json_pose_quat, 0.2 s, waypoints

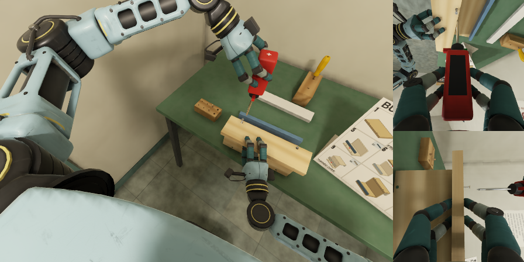R 454 -2 167, 93 37 -2, 2 0 100, 10, tips 19 -13 129, 19 14 131, -19 15 130, -19 -12 131. L 516 49 385, 11 -73 -68, 99 14 0, 34, tips 19 24 129, 19 -27 130, -19 -28 130, -19 23 130. Base. Head 27 56. Camera 117 33 669, 49 25 -83, 45 -89 0
{"right": {"position": [0.454, -0.002, 0.167], "rotation": [0.390, 0.402, 0.589, 0.582], "gripper": 0.010, "thumb": [0.019, -0.013, 0.129], "index": [0.019, 0.014, 0.131], "middle": [-0.019, 0.015, 0.130], "ring": [-0.019, -0.012, 0.131]}, "left": {"position": [0.516, 0.049, 0.385], "rotation": [0.305, 0.601, 0.691, -0.262], "gripper": 0.034, "thumb": [0.019, 0.024, 0.129], "index": [0.019, -0.027, 0.130], "middle": [-0.019, -0.028, 0.130], "ring": [-0.019, 0.023, 0.130]}, "base": [0.000, 0.000, 0.000], "head": [0.465, 0.984]}

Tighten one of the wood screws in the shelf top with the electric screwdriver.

{"right": {"position": [0.454, -0.004, 0.168], "rotation": [0.372, 0.420, 0.599, 0.571], "gripper": 0.000, "thumb": [0.018, 0.019, 0.108], "index": [0.019, -0.033, 0.088], "middle": [-0.019, -0.032, 0.090], "ring": [-0.019, 0.034, 0.088]}, "left": {"gripper": 0.019, "thumb": [0.019, -0.012, 0.111], "index": [0.018, 0.026, 0.093], "middle": [-0.020, 0.025, 0.094], "ring": [-0.020, -0.027, 0.094]}}
